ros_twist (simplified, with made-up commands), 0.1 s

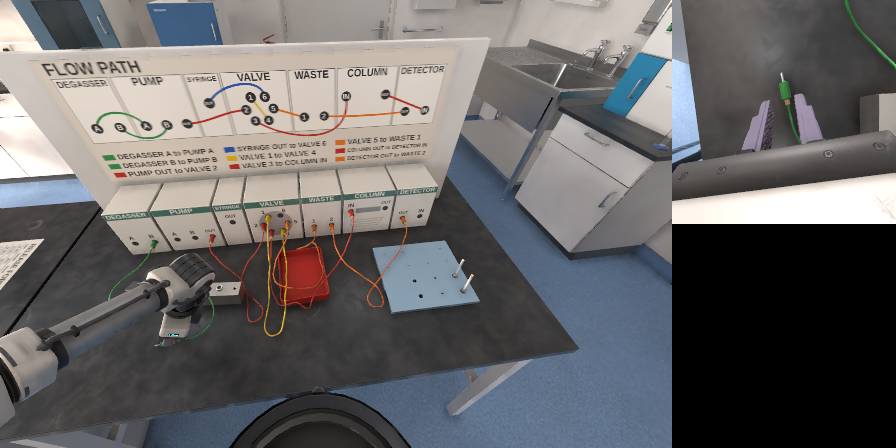R 572 326 49, -4 50 -86, 100 8 0, 26. Base. Head -8 44. Camera 251 -12 659, 71 -10 -69, -14 -99 0

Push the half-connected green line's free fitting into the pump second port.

twist: {linear: {x: -0.001, y: 0.054, z: -0.081}, angular: {x: -0.04, y: 0.00, z: 0.05}}
gripper: {position: 0.026}
cmd_vel: {linear: {x: 0.000, y: 0.000}, angular: {z: 0.00}}
head: {pan: 0.00, tilt: 0.00}
